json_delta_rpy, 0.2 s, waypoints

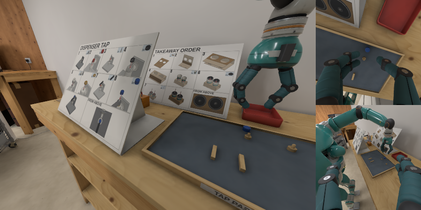R 335 -249 1170, 11 95 -29, 99 -13 -3, 126, tips 0 -75 146, 12 74 147, -12 74 147. L 545 92 959, 2 -1 -100, 52 -85 2, 38, tips 0 28 146, 12 -27 146, -12 -27 147. Base. Head 48 22. Camera 170 69 1059, 62 69 -37, 74 -67 0

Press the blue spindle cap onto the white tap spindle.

{"right": {"position": {"x": -0.4, "y": 0.0, "z": -0.2}, "rotation": {"roll": 0.1, "pitch": 0.0, "yaw": 0.0}}, "left": {"position": {"x": -0.9, "y": 0.5, "z": -32.7}, "rotation": {"roll": 0.4, "pitch": 1.3, "yaw": 0.7}, "thumb": {"thumb_x": 0.0, "thumb_y": -0.2, "thumb_z": -0.1}, "index": {"index_x": 0.0, "index_y": -0.1, "index_z": -0.1}, "middle": {"middle_x": 0.0, "middle_y": 0.5, "middle_z": -0.1}}, "base": {"forward": 0.1, "left": -0.1, "turn_left": 0.0}}
